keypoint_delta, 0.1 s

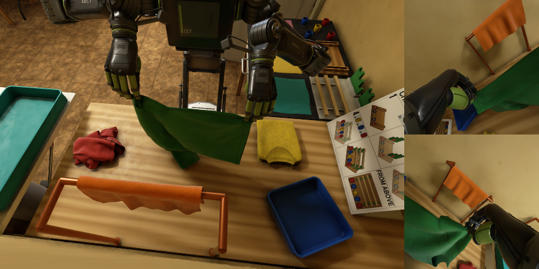R -184 426 394, -1 97 -26, -1 -26 -97, 0, tips 16 47 121, 22 59 125, 4 57 124, -12 55 122, -28 57 109. L 141 484 361, -3 97 -26, 9 26 96, 0, tips 17 -46 122, 22 -60 126, 4 -56 124, -12 -52 122, -27 -53 109. Base. Camera 812, 0 86 52, 100 0 0

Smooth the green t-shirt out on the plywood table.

R498483488500498496500498496t503519490i498484494m500496498r500500500l500500500 L500485490499499494499498494t502479489i499518493m500506497r500500500l500500500
